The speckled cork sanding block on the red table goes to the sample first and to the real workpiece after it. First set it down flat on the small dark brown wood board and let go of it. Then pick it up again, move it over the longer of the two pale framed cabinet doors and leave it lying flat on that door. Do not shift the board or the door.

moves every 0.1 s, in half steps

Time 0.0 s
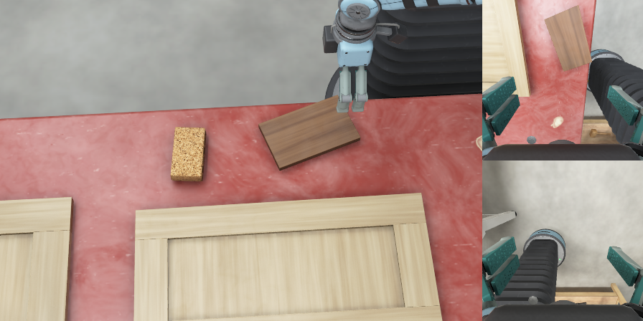C564 R467791594500600500495500600120e524752597 L532784431500600500495500600120e588706427

hold
R500504500 L500504500
R500516500e500516500 L500516500e500516500
R500530500e500532500 L500530500e502534499
R500546500e500546500 L501544502e502546499
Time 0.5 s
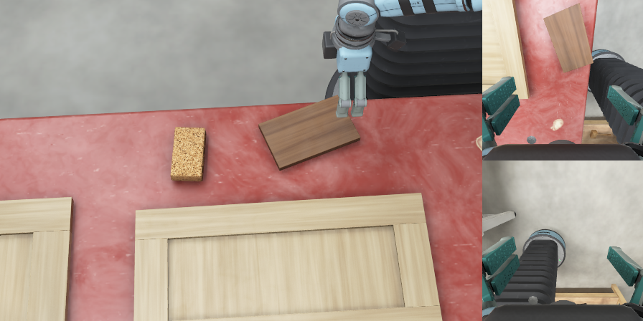C564 R467796594500600500495500600120e524755597 L532789431500600500495500600120e588709427

R500552500e502548499 L500552500e497546499
R500544500e500542500 L500544500e497540499
R500536500e500538500 L500536500e500538500
R501536502e500540500 L500536500e500538500
R501536502e500540500 L500536500e500538500
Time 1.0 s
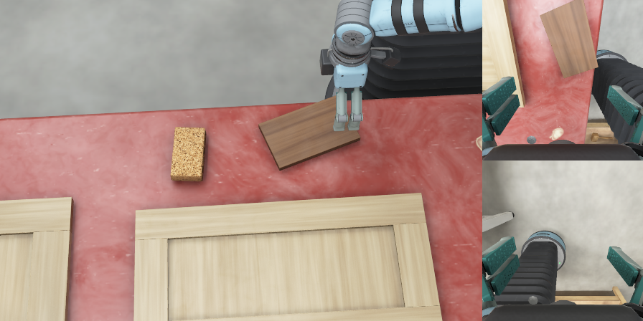C564 R467808594500600500495500600120e524767597 L532802431500600500495500600120e588721427

R500538500e500540500 L501538502e500540500
R500538500e500540500 L501538502e502540499
R500530500e500536500 L500530500e503536501
R500518500e497524499 L500516500e503526501
hold
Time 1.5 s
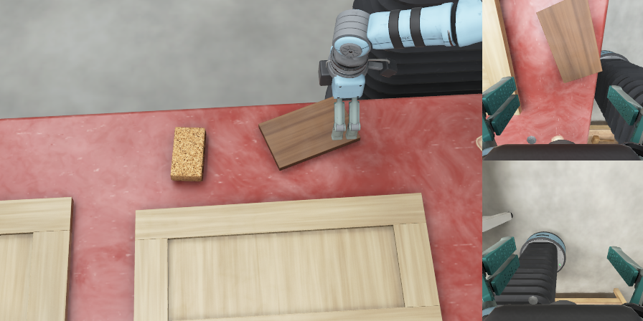C564 R467816594500600500495500600120e524777597 L532809431500600500495500600120e588731427

hold
hold
hold
L500502500
R500500500 L498502497
L492500491500500507500
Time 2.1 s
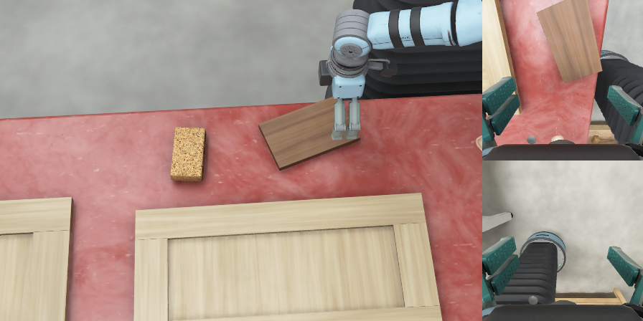C564 R467816594500600500495500600120e524777597 L532809431500600500495500600120e588731427

L481500479500502516500
L467500463501502525500
R502500499 L456502452500502532500
L446508446499502538500
Re500500500 L437514446496500541500e523612484
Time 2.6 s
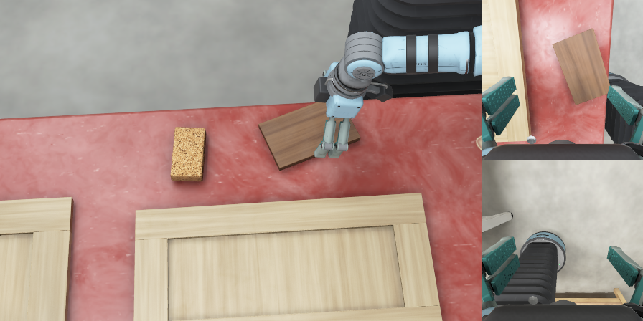C564 R467815594500600500495500600120e524777597 L522809420476597502498498600120e596746422

Re500500500 L425520451495498544500e509632492
L416526463497498543500
L407532480497500539500
L401532500495500535500
L395528519496500533500
